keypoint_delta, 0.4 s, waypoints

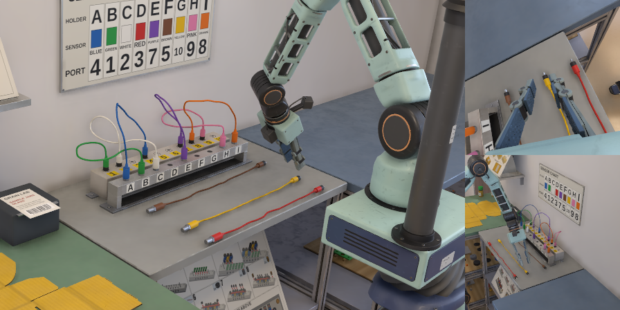R 231 780 1842, 35 81 47, 65 15 -74, 31. Base. Camera 855, 4 39 92, 100 -9 0

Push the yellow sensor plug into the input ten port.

R489527489522484510532469519 B499500500
